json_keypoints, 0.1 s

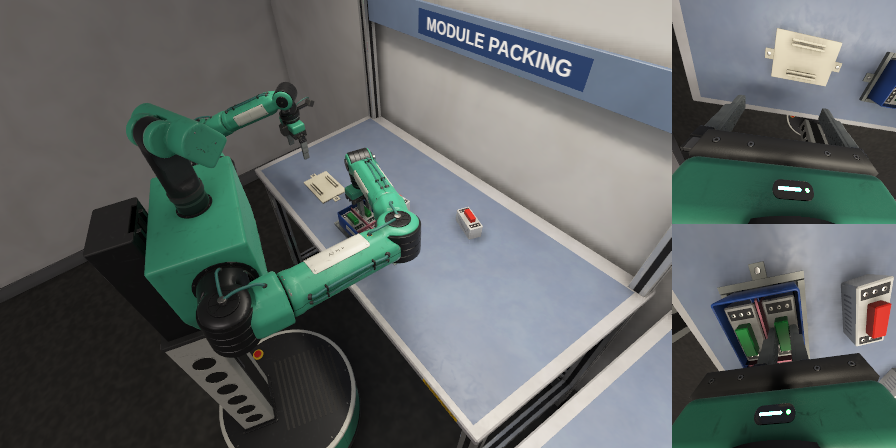R 495 211 929, 0 0 -100, 97 25 0, 17. L 354 503 1052, 0 0 -100, 24 -97 0, 110. Base. Camera 241 -691 1844, 11 69 -71, 94 -30 -15
{"right": {"points": [495.2, 211.5, 1048.8, 477.1, 206.8, 928.8, 513.3, 216.0, 928.8]}, "left": {"points": [354.1, 502.7, 1172.5, 369.6, 439.9, 1052.4, 337.9, 565.6, 1052.6]}, "base": [0.0, 0.0, 0.000]}

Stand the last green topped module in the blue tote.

{"right": {"points": [495.3, 211.7, 1046.9, 469.7, 205.2, 926.9, 520.5, 217.7, 926.8]}, "left": {"points": [354.4, 502.8, 1172.2, 369.7, 440.2, 1052.0, 338.1, 565.9, 1052.4]}}
